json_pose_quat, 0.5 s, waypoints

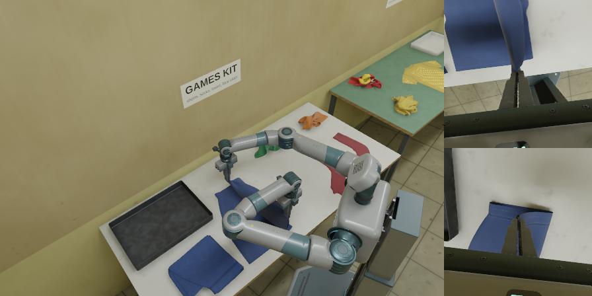R 778 -142 116, 0 0 -100, -41 -91 0, 5. L 358 -3 193, 0 0 -100, -41 -91 0, 4. Base. Camera 120 973 1625, 37 -61 -70, -88 -47 -6
{"right": {"position": [0.778, -0.142, 0.116], "rotation": [0.000, 0.978, -0.208, 0.000], "gripper": 0.005}, "left": {"position": [0.358, -0.003, 0.193], "rotation": [0.001, 0.978, -0.207, 0.000], "gripper": 0.004}, "base": [0.000, 0.000, 0.000]}

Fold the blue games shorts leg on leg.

{"right": {"position": [0.768, -0.165, 0.116], "rotation": [0.001, 0.978, -0.208, -0.001], "gripper": 0.000}, "left": {"position": [0.358, -0.002, 0.193], "gripper": 0.005}, "base": [0.009, 0.019, 0.000]}
